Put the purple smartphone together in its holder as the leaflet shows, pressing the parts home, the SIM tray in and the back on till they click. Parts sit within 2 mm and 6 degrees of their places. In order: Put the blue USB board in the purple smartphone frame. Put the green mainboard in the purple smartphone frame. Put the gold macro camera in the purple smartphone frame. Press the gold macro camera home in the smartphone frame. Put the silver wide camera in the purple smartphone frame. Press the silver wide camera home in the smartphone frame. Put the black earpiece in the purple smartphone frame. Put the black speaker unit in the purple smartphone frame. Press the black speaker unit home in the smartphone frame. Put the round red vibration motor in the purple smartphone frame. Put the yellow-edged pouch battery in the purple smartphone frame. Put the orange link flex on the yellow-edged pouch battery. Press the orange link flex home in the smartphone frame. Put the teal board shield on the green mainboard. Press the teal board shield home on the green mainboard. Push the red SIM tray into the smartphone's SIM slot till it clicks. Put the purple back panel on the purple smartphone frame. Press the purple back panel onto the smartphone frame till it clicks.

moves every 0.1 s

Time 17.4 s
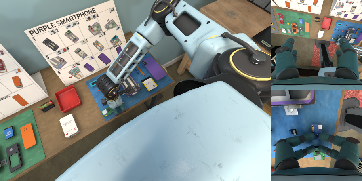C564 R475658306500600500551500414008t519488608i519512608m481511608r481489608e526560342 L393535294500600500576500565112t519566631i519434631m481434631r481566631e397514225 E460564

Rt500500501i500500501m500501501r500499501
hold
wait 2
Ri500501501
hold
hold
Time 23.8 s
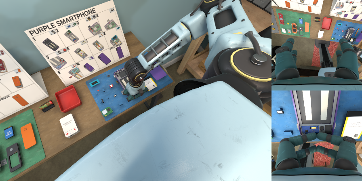C564 R500650319500600501585500552000t519493609i519508609m481506608r481494608e561556342 L393535294500600500576500565112t519566631i519434631m481434631r481566631e397514225 E460564

hold
hold
hold
hold
hold
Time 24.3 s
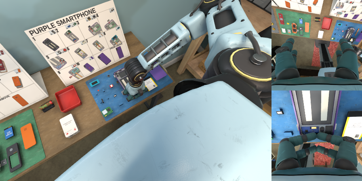C564 R500651319500600500586500551000t519493609i519508609m481506608r481494608e561556342 L393535294500600500576500565112t519566631i519434631m481434631r481566631e397514225 E460564

R500501499499500500500t500502498i500495497m500497498r500503498
Rt500500499i500501500m500499500r500499500
Rt500498500i500502500m500502500r500498500
Rt500498500
Ri500502500
hold
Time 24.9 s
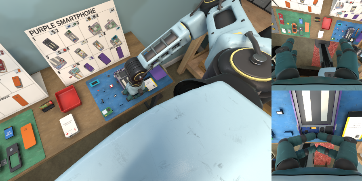C564 R500651319500600499586501552002t519491609i519509609m481507608r481492608e561556342 L393535294500600500576500565112t519566631i519434631m481434631r481566631e397514225 E460564

R499498498499500499500
R496495498497499497500
R493494499495499496500m500501500r500499500
R492497498493499495500
R492499498493499496500m500502501r500498501
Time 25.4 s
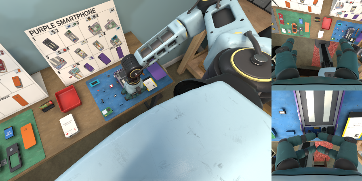C564 R498649319504600494585500552004t519490609i519510609m481508608r481492608e558555343 L393535294500600500576500565112t519566631i519434631m481434631r481566631e397514225 E460564

hold
hold
hold
hold
R500501499t500505500i500495500m500495500r500505500
R500503499
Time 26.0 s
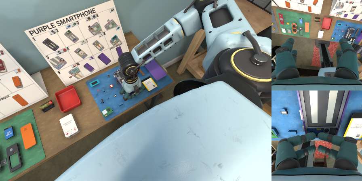C564 R497649319506599490585500553002t519491609i519510609m481509609r481491609e556555343 L393535294500600500576500565112t519566631i519434631m481434631r481566631e397514225 E460564

R500504498t500505500i500495500m500495500r500505500
R500503498t500501499i500498499m500498499r500502499
R500502498t500503497i500495496m500495496r500505496
R500502499t500505496i500492494m500492494r500508494
R500502499i500492494
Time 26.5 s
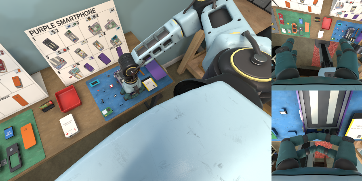C564 R497650319506599490585500553000t519494609i519506609m481506609r481494609e556556343 L393535294500600500576500565112t519566631i519434631m481434631r481566631e397514225 E460564

R500502499
hold
hold
R500500498
R500498498
R500495499
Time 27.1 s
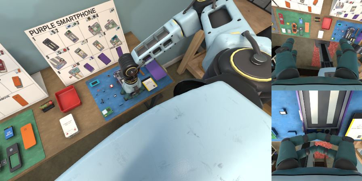C564 R497650319506599490585500553000t519495608i519506609m481506609r481494609e556556343 L393535294500600500576500565112t519566631i519434631m481434631r481566631e397514225 E460564

R500494499
R500493499
R500494498
R500496498
hold
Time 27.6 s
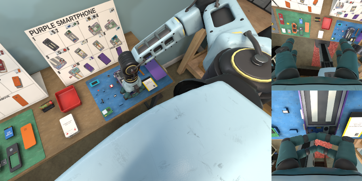C564 R497647319506599490585500553000t519495608i519506609m481506609r481494609e557555343 L393535294500600500576500565112t519566631i519434631m481434631r481566631e397514225 E460564

hold
R500500499
hold
R499500498i500493495
R491500494500505500500t500502498i500496496m500496496r500504496
R481499488501513500500t500497500i500501499m500502499r500498499
R468499480501524500500t500493500i500506500m500506500r500494500
R459498474501534500500m500506500r500494500e461508503
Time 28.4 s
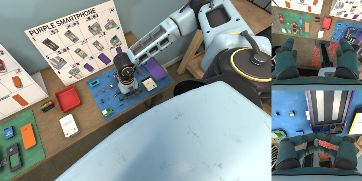C564 R493647316505599490590500544000t519493609i519507609m481507609r481493609e551556344 L393535294500600500576500565112t519566631i519434631m481434631r481566631e397514225 E460564

R463499475501540500500
R472499481501543501500
R482500486501544501500
R485500488501545501500i500501500
R482502487501545500500
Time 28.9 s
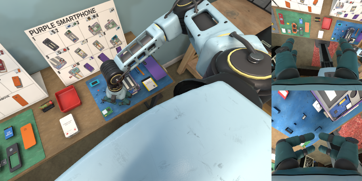C564 R479646307498600490597500476008t519488609i519512609m481512609r481488609e542560344 L393535294500600500576500565112t519566631i519434631m481434631r481566631e397514225 E460564

R476505484501544500500
R468510479501540500500e468517493
R463513476501535500500e461518490
R467514478501527500500
R475512483501519500500
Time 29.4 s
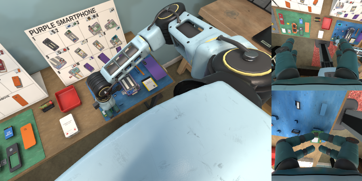C564 R465650299494600494567499426008t519488609i519513609m481512609r481488609e528568340 L393535294500600500576500565112t519566631i519434631m481434631r481566631e397514225 E460564

R486508490
R494504495500504501500
hold
hold
hold
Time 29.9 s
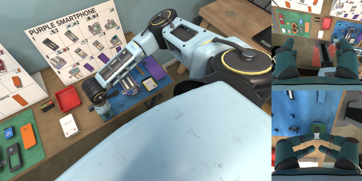C564 R462652297493600495560500420008t519488609i519513609m481512609r481488609e524570339 L393535294500600500576500565112t519566631i519434631m481434631r481566631e397514225 E460564

R500504498
R500508498
R500511498
R500512499
R499510499
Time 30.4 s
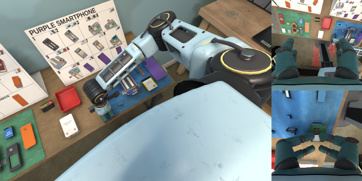C564 R461655297493600495560500420008t519488609i519513609m481512609r481488609e524572338 L393535294500600500576500565112t519566631i519434631m481434631r481566631e397514225 E460564

R500507499
hold
hold
hold
Rt500504500i500495500m500495500r500505500
hold
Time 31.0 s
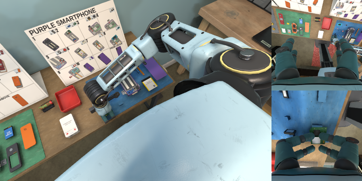C564 R461657297493600495560500420007t519489609i519512609m481511609r481489609e524573338 L393535294500600500576500565112t519566631i519434631m481434631r481566631e397514225 E460564

R499501498t500504500
Rt500500501i500499500m500495500r500505500
Rt500501499i500498498m500499499r500501499
R500502499t500503498i500495497m500498498r500502498
Rt500503497i500494496m500497497r500503497
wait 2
Ri500495497
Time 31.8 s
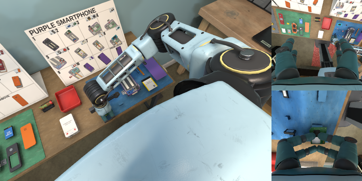C564 R461657297493600495560500420004t519490609i519510609m481506608r481494608e524573338 L393535294500600500576500565112t519566631i519434631m481434631r481566631e397514225 E460564

R500501499
R501497501
R503492506
R507486519500501500500
R512482532
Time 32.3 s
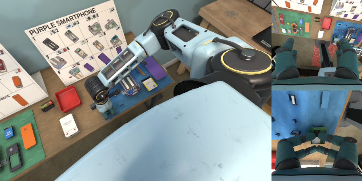C564 R463653301493600495559500420004t519490609i519510609m481506608r481494608e527571339 L393535294500600500576500565112t519566631i519434631m481434631r481566631e397514225 E460564

R517478545500502500500
R520478552500502500500
R521483558500503500500e539477509
R522491560500504499500
R522499560500504499500
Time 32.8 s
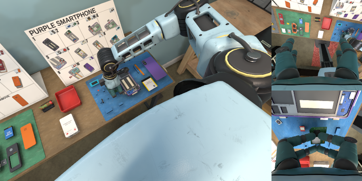C564 R472646326493600495556500417004t519490608i519510609m481506608r481494608e543562344 L393535294500600500576500565112t519566631i519434631m481434631r481566631e397514225 E460564

R522504558501503499500
R520507552501502500500
R517507544501502500500
R512506533
R508505522
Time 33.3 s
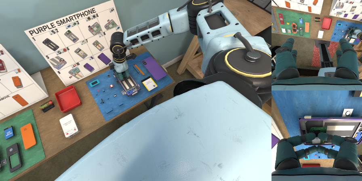C564 R479648346492600495553500415004t519490608i519510609m481506608r481494608e552560343 L393535294500600500576500565112t519566631i519434631m481434631r481566631e397514225 E460564

R504503511
R502502504
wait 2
R500500498
hold
R500502498
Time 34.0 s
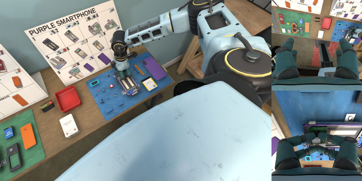C564 R480649349493600495553500415004t519490608i519510609m481506608r481494608e553560343 L393535294500600500576500565112t519566631i519434631m481434631r481566631e397514225 E460564

R500505498
hold
Rt500503499i500494496
hold
hold
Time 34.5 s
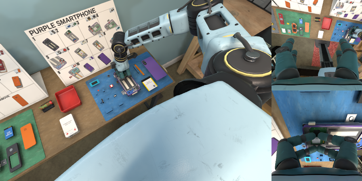C564 R480650349493600495553500415004t519490609i519510609m481506608r481494608e552561343 L393535294500600500576500565112t519566631i519434631m481434631r481566631e397514225 E460564

Rt500502499i500497498m500499499r500501499
Rt500500499i500501500m500499500r500499500
Rt500498499i500503500m500502500r500498500
Rt500497499i500503500m500503500r500497500
Rt500498500i500502500m500505500r500496500
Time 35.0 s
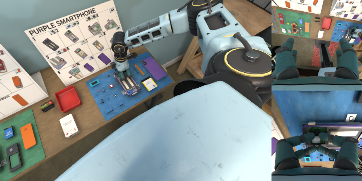C564 R480650349493600495553500415008t519488608i519512609m481508608r481491608e552561343 L393535294500600500576500565112t519566631i519434631m481434631r481566631e397514225 E460564

hold
R501499498499500501500m500503501r500497501
R501495496498500504500
R501494493496500507500
R501496492495500508500
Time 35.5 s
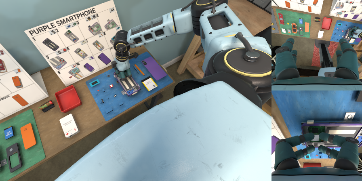C564 R481649348489599493553500415009t519488609i519513609m481512609r481488609e555561343 L393535294500600500576500565112t519566631i519434631m481434631r481566631e397514225 E460564

R501499493495500507500m500501500
hold
hold
hold
hold
R500501498t500504500i500495499m500495500r500505500
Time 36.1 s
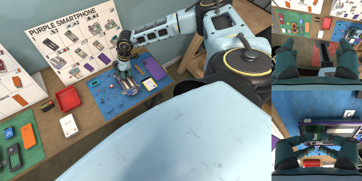C564 R481649347482598489553500415009t519488609i519513609m481513609r481488609e558561342 L393535294500600500576500565112t519566631i519434631m481434631r481566631e397514225 E460564

R500503499
Rt500505501i500495500r500505500
R500503499t500505500i500495500m500495500r500505500
Rt500503500i500498500m500498500r500502500
R500502498t500501498i500497498m500497498r500503498
